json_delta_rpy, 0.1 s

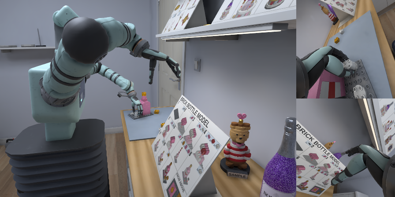R 413 -265 383, 16 -27 -95, 93 -27 23, 81, tips 13 -10 103, 18 89 104, 3 89 105. L 387 289 45, 0 0 -100, -60 80 0, 28, tips 13 -18 105, 18 -59 106, 4 -58 105. Base. Camera 228 -883 504, 19 94 -29, 98 -20 -2

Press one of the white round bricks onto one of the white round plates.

{"left": {"position": {"x": -0.5, "y": -0.4, "z": -0.3}, "rotation": {"roll": 0.0, "pitch": 0.0, "yaw": -0.2}, "grip": 0.30}}
